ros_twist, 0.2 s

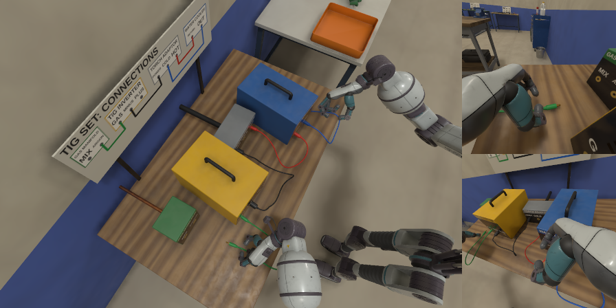R 532 -327 269, -24 61 -76, 97 10 -23, 19, tips 24 31 133, 25 86 135, 9 55 94. L 625 312 53, 57 7 -82, 13 -99 0, 11, tips 24 -36 133, 26 -81 135, 9 -54 93. Base. Camera 648 390 1211, 19 -35 -92, -88 -48 0

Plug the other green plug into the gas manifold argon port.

right_twist: {linear: {x: 0.000, y: 0.000, z: 0.000}, angular: {x: 0.00, y: 0.00, z: 0.00}}
right_gripper: {position: 0.019}
right_thumb: {thumb_x: 0.000, thumb_y: 0.000, thumb_z: 0.000}
right_index: {index_x: 0.000, index_y: 0.000, index_z: 0.000}
right_middle: {middle_x: 0.000, middle_y: 0.000, middle_z: 0.000}
left_twist: {linear: {x: 0.101, y: 0.016, z: -0.059}, angular: {x: 0.00, y: 0.02, z: -0.04}}
left_gripper: {position: 0.011}
left_thumb: {thumb_x: 0.000, thumb_y: 0.000, thumb_z: 0.000}
left_index: {index_x: 0.000, index_y: 0.000, index_z: 0.000}
left_middle: {middle_x: 0.000, middle_y: 0.000, middle_z: 0.000}
cmd_vel: {linear: {x: 0.000, y: 0.000}, angular: {z: 0.00}}
